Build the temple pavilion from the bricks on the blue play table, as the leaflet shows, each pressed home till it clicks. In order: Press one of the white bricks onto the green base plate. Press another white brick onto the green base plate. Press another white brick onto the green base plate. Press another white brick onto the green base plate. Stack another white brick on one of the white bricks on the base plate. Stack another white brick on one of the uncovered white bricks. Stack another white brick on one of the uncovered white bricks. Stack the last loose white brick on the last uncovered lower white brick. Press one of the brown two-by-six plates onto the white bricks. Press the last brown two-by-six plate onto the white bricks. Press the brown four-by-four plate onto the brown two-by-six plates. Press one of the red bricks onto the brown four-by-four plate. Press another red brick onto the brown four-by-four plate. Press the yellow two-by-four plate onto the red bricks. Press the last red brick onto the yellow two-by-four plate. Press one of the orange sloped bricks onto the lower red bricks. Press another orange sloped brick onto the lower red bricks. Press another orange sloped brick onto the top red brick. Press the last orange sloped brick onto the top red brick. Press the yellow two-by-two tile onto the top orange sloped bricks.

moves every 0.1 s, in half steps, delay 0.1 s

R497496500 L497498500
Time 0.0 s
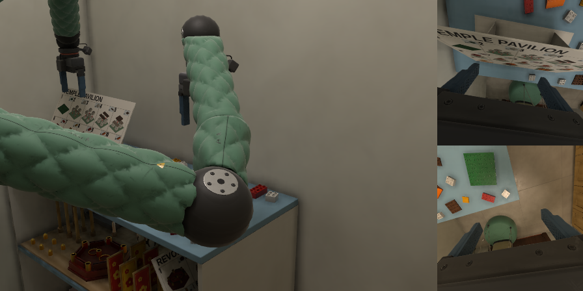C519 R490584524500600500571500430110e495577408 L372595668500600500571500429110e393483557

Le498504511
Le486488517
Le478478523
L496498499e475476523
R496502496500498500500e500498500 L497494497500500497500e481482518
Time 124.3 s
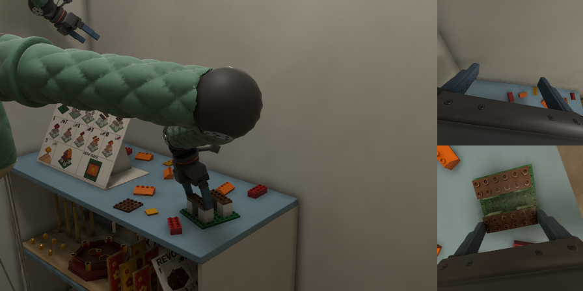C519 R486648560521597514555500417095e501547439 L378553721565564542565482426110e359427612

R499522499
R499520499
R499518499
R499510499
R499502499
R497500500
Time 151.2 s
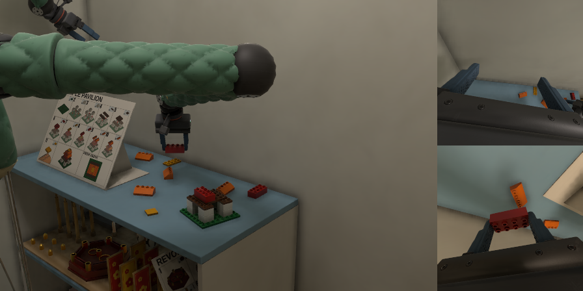C519 R465634631501593536400500505062e514545502 L378553721565564542565482426110e359427611

R574486407500546500500e494500400
R568486404500546500500e490500401
R559490402499546499500e487502407
R555490397499548499500e483504405
R547492395499546499500e480502403
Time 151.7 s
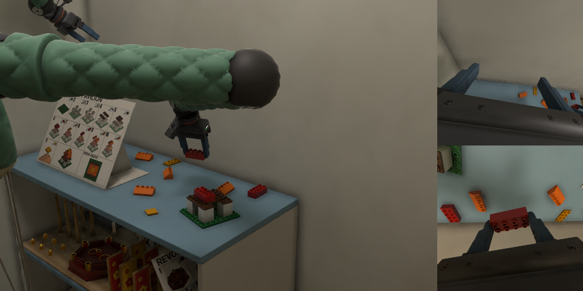C519 R482631610514593533409499541062e512544475 L378553721565564542565482426110e359427612

R541494389500546500500e473506404
R534498388499546499500e472504406
R528506388499546499500e469508411
R524518404499536499500e472506425
R520532419500524500500
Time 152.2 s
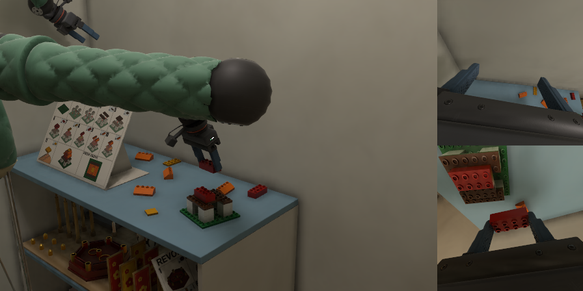C519 R494631580528593524436500576062e505545448 L378553721565564542565482426110e359427612

R511542449500512500500
R504546476
R499536496
R497522500
R497508500
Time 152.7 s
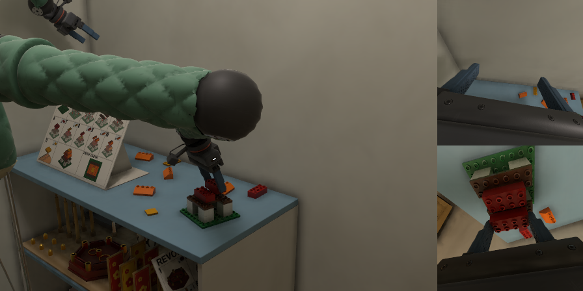C519 R497641568530593520445500583062e501548440 L378553721565564542565482426110e359428612

hold
hold
hold
hold
hold
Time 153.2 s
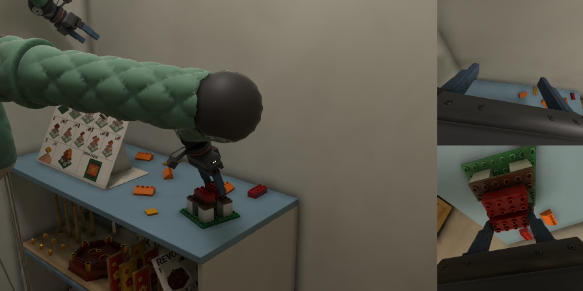C519 R497642568530593520445500583062e501548440 L378553721565564542565482426110e359427612

R496496501
R494496503
hold
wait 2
R496498499
R494498497
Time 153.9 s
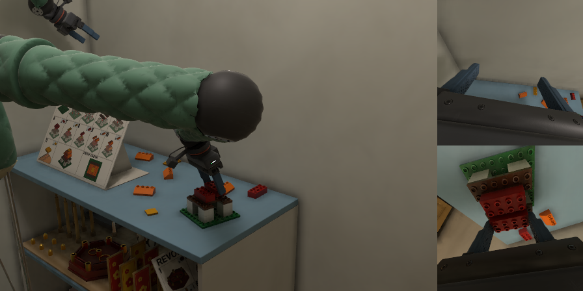C519 R497642568530593520445500583062e501548440 L378553721565564542565482426110e359427612

R494498497
R494498497
hold
R497500500
R497502500
